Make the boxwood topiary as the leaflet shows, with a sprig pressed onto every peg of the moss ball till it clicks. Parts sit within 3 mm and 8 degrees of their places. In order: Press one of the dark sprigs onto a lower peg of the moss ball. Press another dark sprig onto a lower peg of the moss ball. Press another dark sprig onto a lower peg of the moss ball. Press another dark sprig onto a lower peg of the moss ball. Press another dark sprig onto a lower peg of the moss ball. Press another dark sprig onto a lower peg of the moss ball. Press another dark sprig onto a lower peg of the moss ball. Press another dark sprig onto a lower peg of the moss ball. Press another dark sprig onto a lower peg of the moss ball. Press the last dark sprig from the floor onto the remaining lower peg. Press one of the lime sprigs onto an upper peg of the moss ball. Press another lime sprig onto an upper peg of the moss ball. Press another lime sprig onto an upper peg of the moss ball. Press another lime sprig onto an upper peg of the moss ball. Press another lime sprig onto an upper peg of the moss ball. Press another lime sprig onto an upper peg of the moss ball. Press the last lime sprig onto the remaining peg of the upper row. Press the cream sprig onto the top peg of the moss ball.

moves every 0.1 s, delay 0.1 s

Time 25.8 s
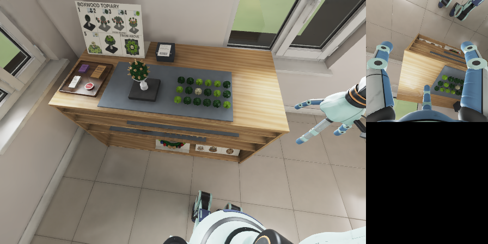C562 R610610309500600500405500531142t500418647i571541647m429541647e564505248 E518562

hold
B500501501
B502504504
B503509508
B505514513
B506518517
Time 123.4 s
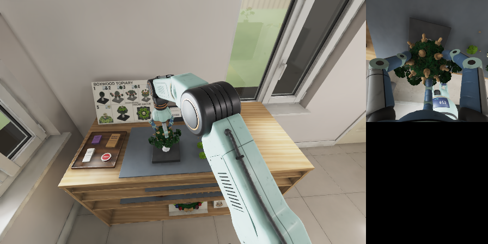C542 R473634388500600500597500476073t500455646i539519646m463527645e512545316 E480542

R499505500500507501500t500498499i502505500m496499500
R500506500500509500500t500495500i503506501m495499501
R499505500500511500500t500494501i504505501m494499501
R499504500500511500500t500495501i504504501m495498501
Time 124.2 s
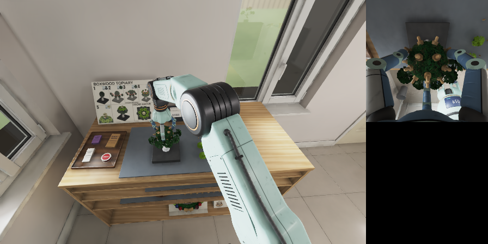C542 R473636388500600500590500457090t500448647i546527647m453526647e512545315 E480542

Ri499499500
Rt500512500i491494500m510495500
Ri490494500m500501500
Rt500504500i500499500m501500500
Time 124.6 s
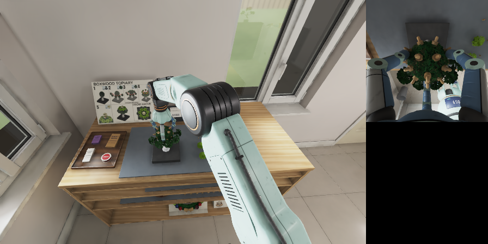C542 R473636388500600501590500457085t500452647i543526647m454527647e513545315 E480542

Rt500510498i485491497m516491498
Rt500522494i470482491m533481491
Rt500532490i459476483m542476484
Ri460477484m541477485
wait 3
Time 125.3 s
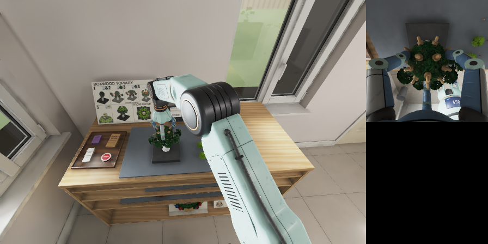C542 R473636388500600501590500457081t500454646i542525647m456525646e513545315 E480542

hold
R501500500
R501499500
R501498500
hold
R501497500
hold
R501496500
hold
hold
R501495500
hold
hold
hold
Ri460479484
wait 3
R501494500
R500493500
hold
R501492500
R501491500
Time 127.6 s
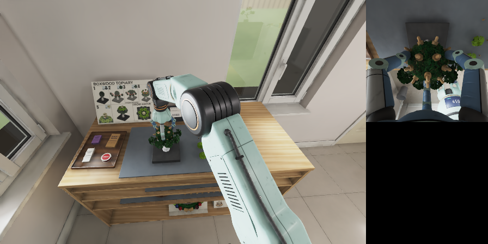C542 R473636387500600500590500457080t500454646i542525647m456525647e513545315 E480542

R500491500
R500494499
R500500499499500500500t500519495i473485490m532484489
hold
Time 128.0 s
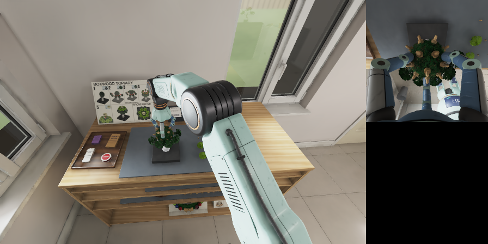C542 R473633388500600501590501457068t500461645i535522645m461522646e513544315 E480542

R500500500
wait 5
Ri472485490m532484488
hold
hold
Rt500510498i485492496m517492496
Rt500501500i499500500m500500501
Rt500498500i502501500m498501500
Rt500496500i503502500m497502500
R500500499t500488500i509505500m492505499
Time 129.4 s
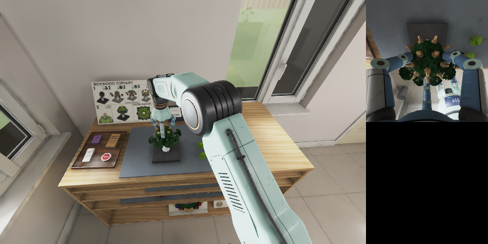C542 R473633388500600500590500457073t500458645i538523646m458524647e513544315 E480542

Rt500485501i512506501m491506500
Rt500490501i509504501m495503500
Ri504501500m499501500
Rm501499500
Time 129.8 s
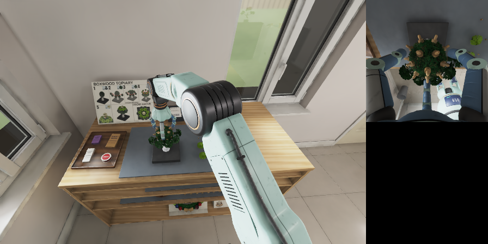C542 R473633388500600500590500457095t500445646i548528646m451528647e513544315 E480542

Ri499499500
R500498500
R500494500
R500490500
R500486500
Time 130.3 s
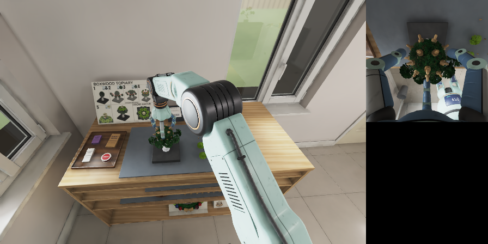C542 R473631388500600500590500457094t500445646i547527647m452527647e513543314 E480542

R500487501
hold
hold
R500500500
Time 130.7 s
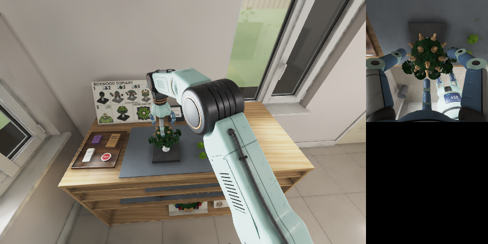C542 R473627388500600500590500457094t500445646i547527647m452527647e513543314 E480542

hold
R500497500
R500489501e500488501
R499479502501500500500e499475502
R499474504e499467502
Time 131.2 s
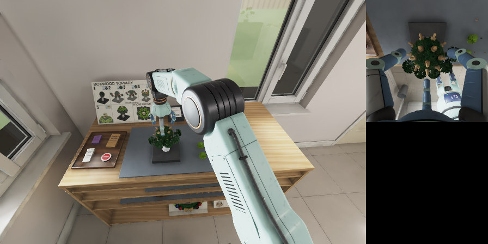C542 R473626389500600501590501457094t500445646i547527647m452527647e513540315 E480542

R499478502e499469503
R500481499e499470503
R501489497e498474503
R501500497499500500500e499487503
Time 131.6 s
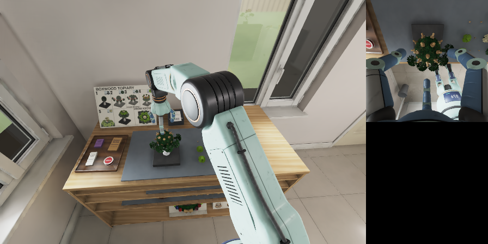C542 R472626390500600501590501457094t500445646i547527647m452527647e512537316 E480542

R501504498
hold
hold
hold
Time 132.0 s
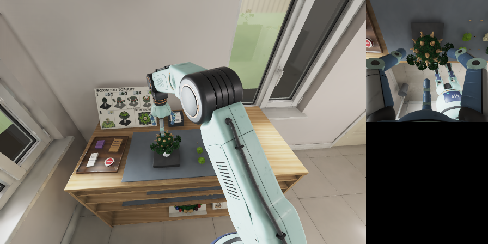C542 R473628389500600500590500457094t500445646i547527647m452527647e512538317 E480542

R505498503
R513496502
R521495500500499499500
R528496500500497498500
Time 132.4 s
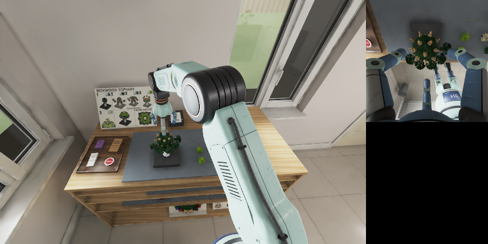C542 R477627389500600500590500457094t500445646i547527647m452527647e515535316 E480542

R536498501500495498500
R542500501500494497500i499499500m501500500
R545503499501494496500t500505500i493496500m507496500
R544505497501493495500t500504500i498499500m503498500
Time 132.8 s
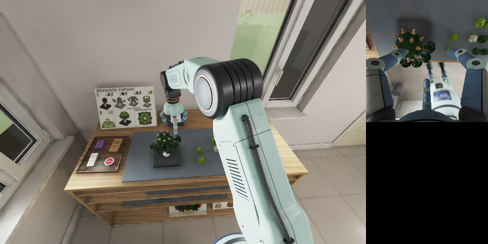C542 R493627389503600501593497464093t500445646i547527647m452527647e522531314 E480542

R543506496501491494500t500509500i488494499m511494499
R544508496501491494500t500502500i499500500m501500500
R543509496500491494500t500505500i494496499m507496499
R543511496500490494500t500501500i502501500m499500500
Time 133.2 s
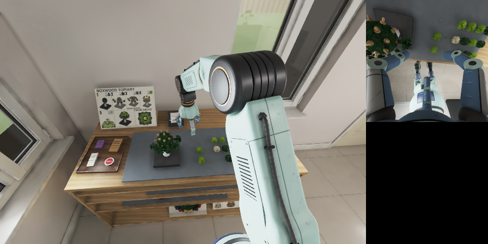C542 R512630388511599503597490476078t500452646i539523646m459523647e528527312 E480542

R542513496500490494500
R542515495500490494500i500500501m500500501
R540517495500489494500t500505500i493496500m507496500
R539519495499489494500i496498500m504498500
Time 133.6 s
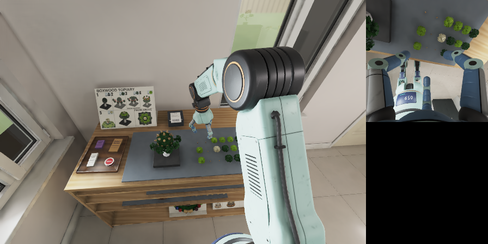C542 R531636386518598505598482491076t500453646i539523647m460523647e534526312 E480542

R539521494499489494500t500501500i499499500m501500500
R538523494499489494500t500509499i489494498m511494498
R536525495498490495500t500504500i498498500m503499500
R535527495498490495500t500509499i490494498m511494498
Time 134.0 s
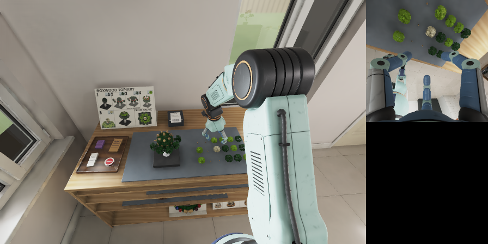C542 R548646383526596507596474508059t500461646i531518646m468518646e539528315 E480542

R532530494498490496500t500502501i501500501m499500501
R529533495499491497500t500506499i492496498m508495498
R524537496499492497500t500501501i501501501m498501501
R519538496499494498500t500506499i492496498m508496498
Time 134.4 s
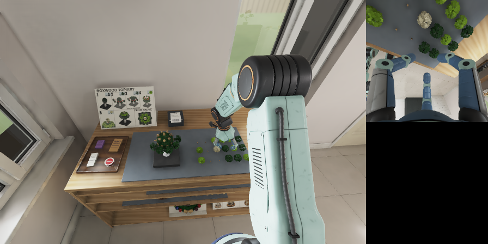C542 R562660381529595508593470522047t500467646i527515645m473515645e543534322 E480542

R512535497500496499500t500499500i503502501m497502501
R506529499500498500500t500498500i503502501
R503523499t500497501
R502516500
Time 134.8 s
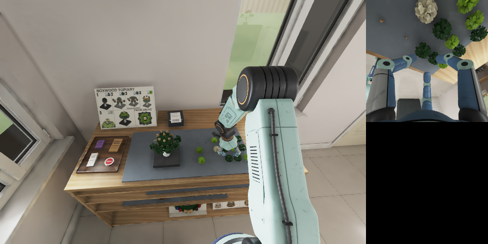C542 R567674380530595508591469527049t500466646i528516646m472516646e545542328 E480542

R501508500
R500503500
hold
hold
